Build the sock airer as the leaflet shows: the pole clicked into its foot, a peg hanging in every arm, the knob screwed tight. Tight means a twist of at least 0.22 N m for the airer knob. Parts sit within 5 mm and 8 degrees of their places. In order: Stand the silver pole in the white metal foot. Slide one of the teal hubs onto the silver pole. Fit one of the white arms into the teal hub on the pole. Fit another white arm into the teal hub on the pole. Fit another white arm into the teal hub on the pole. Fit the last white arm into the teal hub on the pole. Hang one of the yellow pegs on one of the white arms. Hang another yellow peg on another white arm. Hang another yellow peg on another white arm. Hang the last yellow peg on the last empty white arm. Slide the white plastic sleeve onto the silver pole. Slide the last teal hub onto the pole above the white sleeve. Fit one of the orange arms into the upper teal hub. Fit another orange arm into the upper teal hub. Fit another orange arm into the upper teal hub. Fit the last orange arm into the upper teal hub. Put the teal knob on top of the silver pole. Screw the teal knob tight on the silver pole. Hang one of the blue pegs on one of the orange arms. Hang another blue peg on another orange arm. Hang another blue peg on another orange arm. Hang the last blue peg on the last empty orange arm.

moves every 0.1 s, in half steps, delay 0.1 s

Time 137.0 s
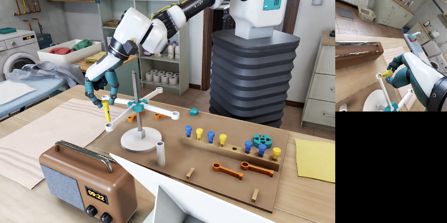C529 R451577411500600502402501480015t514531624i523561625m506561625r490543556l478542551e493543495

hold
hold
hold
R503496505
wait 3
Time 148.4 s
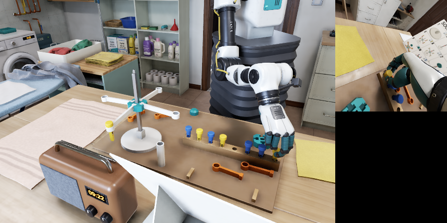C529 R575617401500600500519500402017t515530624i524563625m506561626r490541565l478539560e559589500

Rt500510498m500494498
Rr500500497l501500497
R501494502i499495498r499500497l500500498
R503478503t500510497l500500498
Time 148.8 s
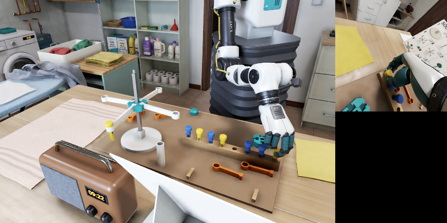C529 R575617401500600500519500402015t515531625i523563625m506560626r490541562l479540556e559589500

R503458503r500500497l500500498
R503440503
R498428499500502500500i500496499r500501497l500501498
R481412486499506502500
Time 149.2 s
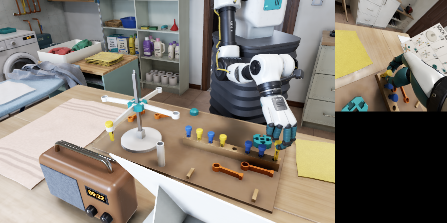C529 R575607401500600500518500402015t515531624i523563625m506560626r490541559l479540554e559588497

R461400471499508502500r500501498l500501498
R441392461499510502500
R425392458499512502500
R421400457500512500500r499501499l500501499
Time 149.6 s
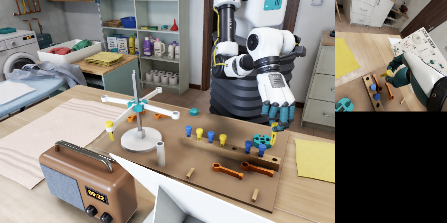C529 R564586394499600499511500401015t515532624i524563625m506560626r490542557l478541552e551580485

R427410459500510500500
R445432469498506501500
R466454481498504501500
R485476493
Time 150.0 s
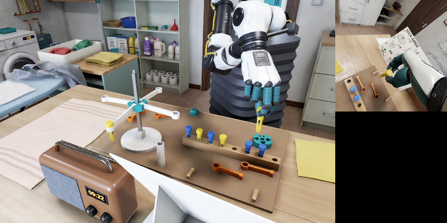C529 R551573386499600499506499400015t515532624i524563625m506560626r490542556l478542551e543570476

hold
hold
hold
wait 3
R503498505
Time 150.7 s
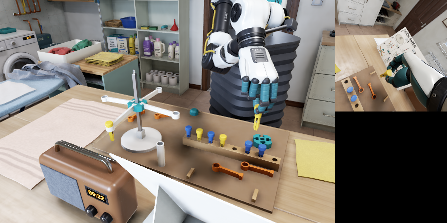C529 R551571386499600499506499400015t515532624i524563625m506560626r490542556l478542551e542570475

hold
hold
hold
B501501497
B503505487
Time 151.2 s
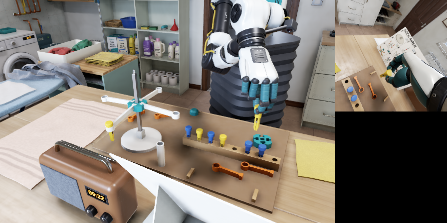C529 R550572386499600499506499400015t515532624i524563625m506560626r490542556l478542551e542570475

B505510473
B508515458
B511519446
B514523436
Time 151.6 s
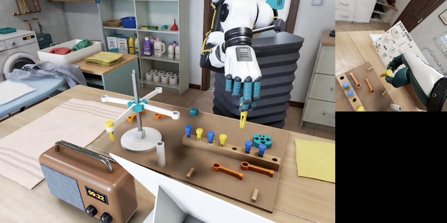C529 R539572392498600499494499400015t515532624i524563625m506560626r490542556l478542551e541570481

B516526430
B517527425
B517527423
B516526426
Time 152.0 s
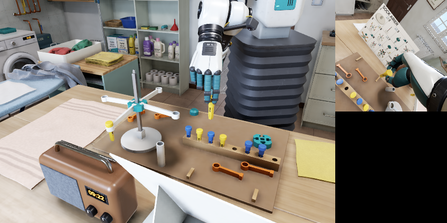C529 R520572405498600499474499404015t515532624i524563625m506560626r490542556l478542551e540570492

B515525431
R499496502 B513522438
B511518450
B508513463
